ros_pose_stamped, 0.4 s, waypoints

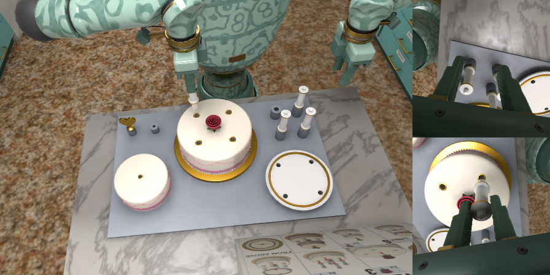R 388 -196 232, 0 1 -100, -98 18 0, 25. L 430 184 180, 0 0 -100, 98 -18 0, 44. Base. Camera 895 -256 784, -53 9 -84, 26 96 -6
right_pose: {position: {x: 0.3885, y: -0.1956, z: 0.2321}, orientation: {x: -0.641, y: 0.768, z: 0.002, w: 0.002}}
right_gripper: {position: 0.0246}
left_pose: {position: {x: 0.4303, y: 0.1839, z: 0.1795}, orientation: {x: 0.767, y: 0.642, z: 0.000, w: 0.001}}
left_gripper: {position: 0.0438}
base: {forward: 0.0000, left: 0.0000, turn_left: 0.000}

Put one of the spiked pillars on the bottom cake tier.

right_pose: {position: {x: 0.3883, y: -0.1949, z: 0.2222}, orientation: {x: -0.641, y: 0.767, z: -0.002, w: -0.001}}
right_gripper: {position: 0.0155}
left_pose: {position: {x: 0.4302, y: 0.1837, z: 0.1797}, orientation: {x: 0.767, y: 0.642, z: 0.000, w: 0.001}}
